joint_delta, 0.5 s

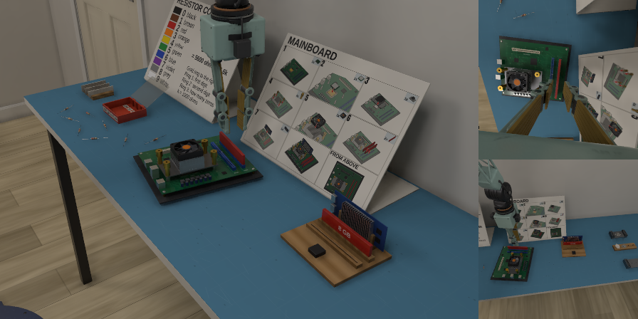R joints 23 47 111 0 23 -100, 696 -288 119, 0 0 -100, 97 -23 0, 30. Torso joints 232. Camera 75 -1125 632, 52 68 -51, 79 -61 0

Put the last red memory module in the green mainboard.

R541500468502533602583
